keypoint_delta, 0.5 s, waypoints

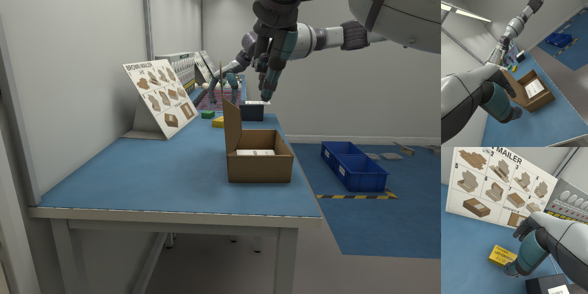R 10 224 1259, -5 100 -9, -87 0 49, 75, tips 22 11 153, 30 106 155, 6 106 155. L 86 77 586, -13 97 20, 1 21 -98, 16, tips 22 -33 153, 23 -84 155, 8 -54 93. Base. Camera 332, 0 32 95, 100 0 0

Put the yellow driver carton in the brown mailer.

R500535494496500504504500500t500501500i500498500 L501500500498500495498498504t500500500i500499500m500500500 B500500500
